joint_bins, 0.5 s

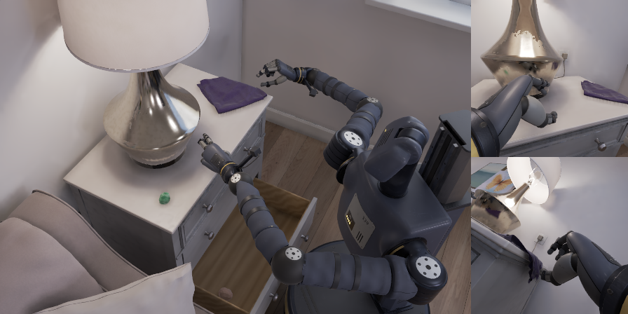R joints 112 140 -108 66 9 67 71, 157 -758 751, 93 -12 -35, 35 -4 94, 22, tips 15 20 124, 16 72 124, 6 44 73, -10 41 65, -22 39 58. L joints 96 -16 -98 72 36 -11 108, 428 -404 809, -25 -76 -60, -69 58 -44, 58, tips 11 -22 124, 22 -104 125, 4 -87 125, -10 -43 56, -22 -42 51. Torso joints 374. Camera 692 661 2007, -19 -63 -75, -96 28 1

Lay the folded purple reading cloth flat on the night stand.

133 132 129 140 122 119 128 73 128 129 128 128 128 128 129 128 128 128 128 128 128 128 128 128 128 128 128 128 128 128 154 128 128 128 128 128 128 128 128 128 128 128 128 128 128 128 128
